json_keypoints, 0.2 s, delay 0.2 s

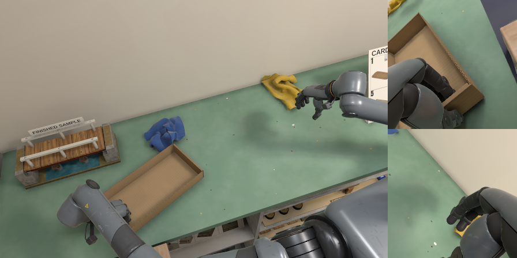R 520 -159 170, 0 0 -100, 98 18 0, 52, tips 17 12 123, 27 81 124, 6 81 125, -16 81 121. L 452 599 25, -3 9 -100, -26 96 10, 1, tips 17 -37 122, 24 -55 124, 6 -54 123, -13 -53 121. Camera -50 464 1027, 60 -19 -77, -38 -92 -7
{"right": {"points": [520.2, -159.7, 290.3, 484.3, -165.7, 170.4, 555.4, -152.8, 170.2], "thumb": [17.0, 12.1, 123.2], "index": [26.6, 80.7, 124.4], "middle": [5.6, 81.0, 124.5], "ring": [-15.6, 80.7, 120.5]}, "left": {"points": [455.7, 587.9, 144.0, 449.5, 608.8, 25.5, 454.8, 588.8, 23.6], "thumb": [17.0, -37.3, 122.0], "index": [24.2, -54.7, 123.6], "middle": [5.6, -54.3, 122.8], "ring": [-13.1, -53.2, 120.9]}}

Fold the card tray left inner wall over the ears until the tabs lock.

{"right": {"points": [520.2, -159.8, 290.3, 484.2, -165.8, 170.4, 555.4, -152.8, 170.2], "thumb": [17.1, 12.0, 123.3], "index": [26.8, 80.7, 124.5], "middle": [5.6, 80.8, 124.6], "ring": [-15.8, 80.9, 120.6]}, "left": {"points": [455.6, 587.7, 143.9, 448.8, 611.2, 25.7, 455.4, 586.6, 23.2], "thumb": [17.1, -34.6, 122.3], "index": [24.3, -57.8, 123.8], "middle": [5.6, -57.7, 122.8], "ring": [-13.2, -56.4, 121.2]}}
